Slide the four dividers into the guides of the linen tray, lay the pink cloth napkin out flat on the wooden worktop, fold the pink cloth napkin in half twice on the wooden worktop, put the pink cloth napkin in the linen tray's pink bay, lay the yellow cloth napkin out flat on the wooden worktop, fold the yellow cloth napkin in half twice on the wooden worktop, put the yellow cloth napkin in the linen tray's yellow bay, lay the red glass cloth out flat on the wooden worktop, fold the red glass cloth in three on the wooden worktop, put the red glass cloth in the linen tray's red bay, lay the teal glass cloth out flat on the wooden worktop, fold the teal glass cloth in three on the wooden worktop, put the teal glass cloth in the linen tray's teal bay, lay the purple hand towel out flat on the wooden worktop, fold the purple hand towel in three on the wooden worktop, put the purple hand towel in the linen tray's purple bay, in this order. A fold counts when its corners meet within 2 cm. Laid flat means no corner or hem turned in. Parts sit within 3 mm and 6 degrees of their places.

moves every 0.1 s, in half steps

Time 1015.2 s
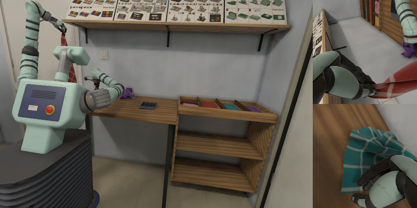C515 R367574586505598479480521596015t513526604i518554605m503554605e428550533 L323453561507561579400501508000t512467605i517461604m504461606e283493523

R493536509i500501500
R498518502
R502504498500500502500
R502496498
hold
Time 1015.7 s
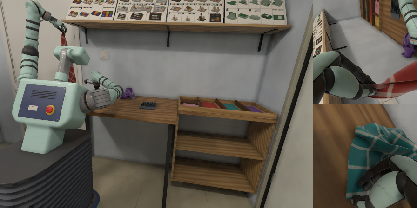C515 R366579588504598479480521596018t512524604i518554605m503554606e427553533 L323453561507561579400501508000t512467605i517461604m504461606e283493523

hold
R502498496
R502500496
R502502498
R502502498
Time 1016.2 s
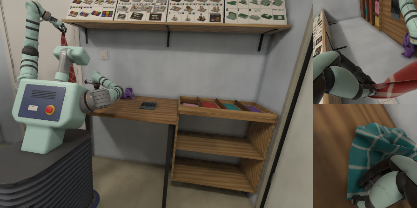C515 R366580588504598479480521596018t512524604i518554605m503554606e427553533 L323453561507561579400501508000t512467605i517461604m504461606e283493523

R502502498
R502502498502500500500
R502502498
R502502498
R502496498m500501500
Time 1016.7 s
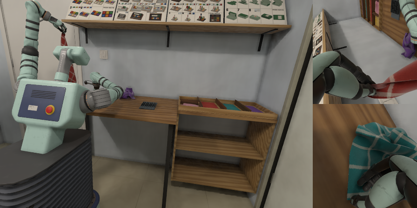C515 R366581588504598480480520596017t512524604i518554605m503554605e427554533 L323453560507561579400501508000t512467605i517461604m504461606e283493523

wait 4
Ri500501500
hold
hold
R502498496
R502500496
R502502496498500500500
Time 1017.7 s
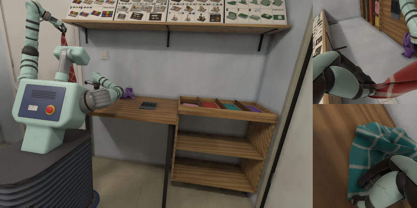C515 R366581588504598480480520596018t512524604i518555605m503555605e427554533 L323453561507561579400501508000t512467605i517461604m504461606e283493523

hold
hold
hold
R503500490i500501501
R506500479
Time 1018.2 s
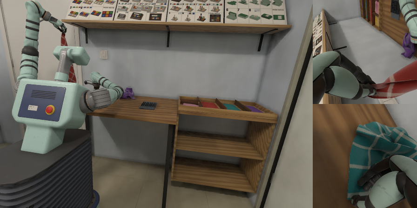C515 R366581587504598480480521596018t512524604i518554605m503554605e428554533 L323453561507561579400501508000t512467605i517461604m504461606e283493523

R511500471
R512500466
R512500462
R513500460
R515500460
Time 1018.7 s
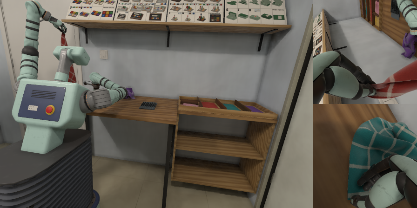C515 R369581578504598480480520596018t512524604i518554606m503555605e435555532 L323453561507561579400501508000t512467605i517461604m504461606e283493523

R515500458
R513500458
R513500458
R515500460
R516500462
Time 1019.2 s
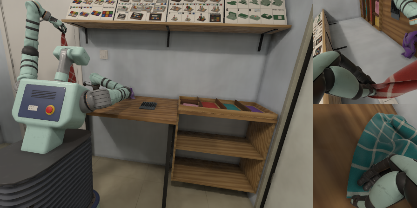C515 R372581568504598480480520596018t512524604i518554606m503555605e442554530 L323453561507561579400501508000t512467605i517461604m504461606e283493523

R520500463i501501500
R524500465498502500500
R528500468498504500500
R531500472498504500500
R533500474498506500500
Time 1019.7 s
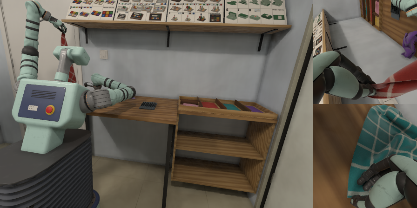C515 R379581560503598480482520596018t512524604i519555605m503555605e451552528 L323453561507561579400501508000t512467605i517461604m504461606e283493523

R533500474498506498500i499501500
R533500472498504498500
R533500472498504500500
R535500474498504500500
R535500474500506498500
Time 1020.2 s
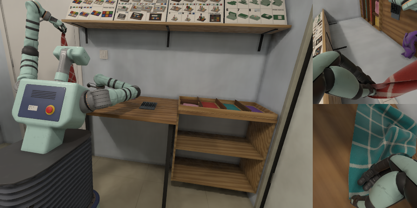C515 R388581553502598480487520597018t512524604i518555605m503555605e460550523 L323453561507561579400501508000t512467605i517461604m504461606e283493523

R535500476500506498500
R533500476498504500500
R536500480498504500500
R538500483498504498500
R541500487498504498500
